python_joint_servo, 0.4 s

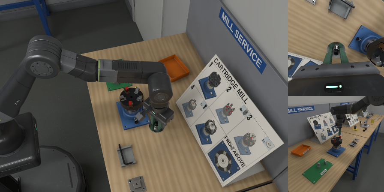R joints 14 51 48 0 81 138, 677 -222 119, -1 0 -100, -47 88 1, 24. Torso joints 424. Camera 462 -712 1025, 19 56 -80, 95 -32 0
arm.servo_j([0.246, 0.897, 0.836, 0.000, 1.415, 2.410])
arm.gripper.move(0.024)
torso.move(0.424)

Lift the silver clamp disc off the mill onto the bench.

arm.servo_j([0.268, 0.993, 0.874, -0.002, 1.276, 2.389])
arm.gripper.move(0.000)
